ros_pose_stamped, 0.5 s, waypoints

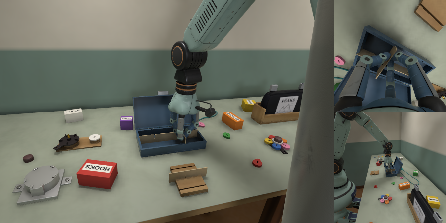R 388 81 41, -1 1 -100, 6 100 1, 0, tips 0 -8 145, 5 3 145, -5 3 145. Base. Camera -95 313 386, 84 -31 -44, -33 -94 4
pose: {position: {x: 0.3881, y: 0.0811, z: 0.0406}, orientation: {x: -0.028, y: -1.000, z: -0.003, w: 0.007}}
gripper: {position: 0.0000}
thumb: {thumb_x: 0.0000, thumb_y: -0.0083, thumb_z: 0.1455}
index: {index_x: 0.0047, index_y: 0.0033, index_z: 0.1453}
middle: {middle_x: -0.0048, middle_y: 0.0032, middle_z: 0.1454}
base: {forward: 0.0000, left: 0.0000, turn_left: 0.000}

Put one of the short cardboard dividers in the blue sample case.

pose: {position: {x: 0.3872, y: 0.0812, z: 0.0316}, orientation: {x: -0.028, y: -1.000, z: -0.003, w: 0.007}}
gripper: {position: 0.0398}
thumb: {thumb_x: 0.0000, thumb_y: 0.0202, thumb_z: 0.1246}
index: {index_x: -0.0288, index_y: -0.0164, index_z: 0.1113}
middle: {middle_x: 0.0271, middle_y: -0.0157, middle_z: 0.1126}
